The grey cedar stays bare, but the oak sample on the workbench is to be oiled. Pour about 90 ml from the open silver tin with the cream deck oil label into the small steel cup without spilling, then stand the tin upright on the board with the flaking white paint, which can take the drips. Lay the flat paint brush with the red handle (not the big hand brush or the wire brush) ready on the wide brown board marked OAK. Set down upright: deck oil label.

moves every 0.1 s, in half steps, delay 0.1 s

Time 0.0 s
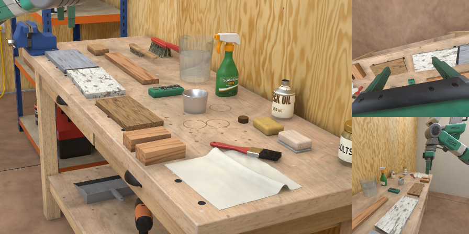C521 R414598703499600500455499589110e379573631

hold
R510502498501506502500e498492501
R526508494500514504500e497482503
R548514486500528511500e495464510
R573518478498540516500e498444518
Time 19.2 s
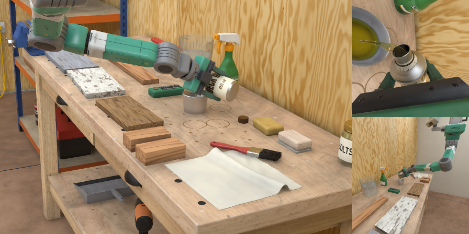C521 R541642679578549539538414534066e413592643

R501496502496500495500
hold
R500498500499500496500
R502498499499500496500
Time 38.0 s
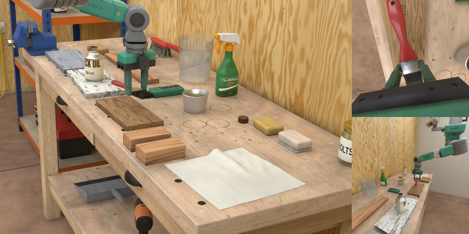C521 R471647668500600500579500561045e393560646

R500550500
R504526499
hold
hold
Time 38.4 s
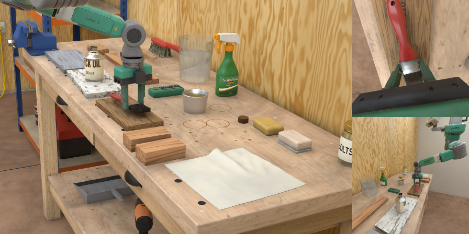C521 R471656668501600501580499560045e394564645

hold
R500508500
R500516500
R500518500
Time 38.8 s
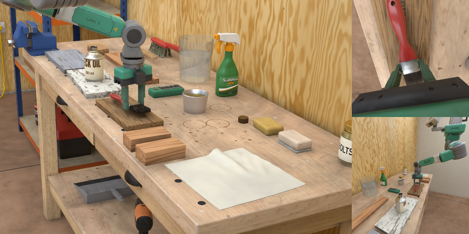C521 R471657668501600501580499560045e394565645

R502516499
Re506498504
hold
hold
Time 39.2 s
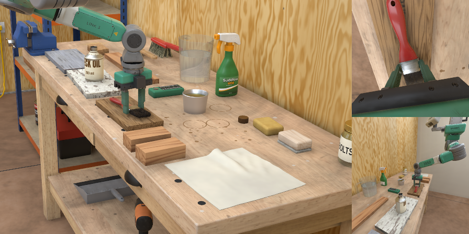C521 R471659668501600501580499560045e395565646

hold
R500502500498500501529
hold
R500500500
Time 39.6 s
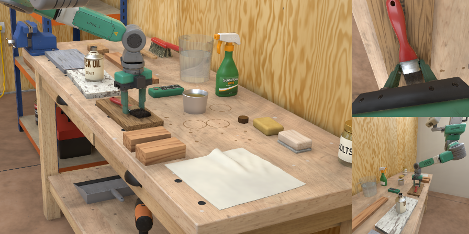C521 R471660668501600500580499560070e395566646

hold
R498498501
R500486500
R500468500
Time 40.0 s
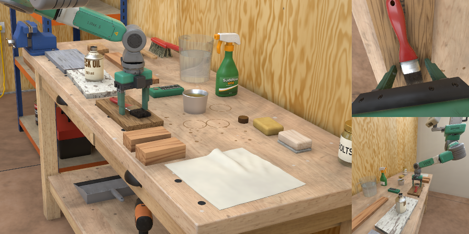C521 R471659668501600500580499560074e395565646

R502444499500500500505
R500424500500500500519
R500404500
R501398502500500500512
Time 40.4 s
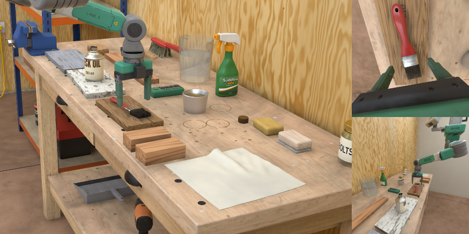C521 R471647668501600501580499560093e392557646

R501404502e491442499
R501418502500500500505e496448500
R500440500
R500460500
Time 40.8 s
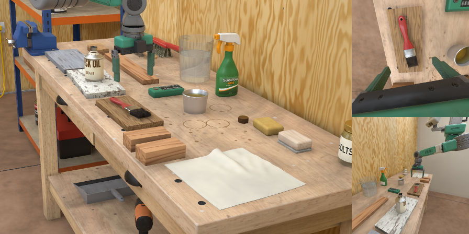C521 R471628668501600501580498560110e390547645

R500480500
hold
hold
R500500500
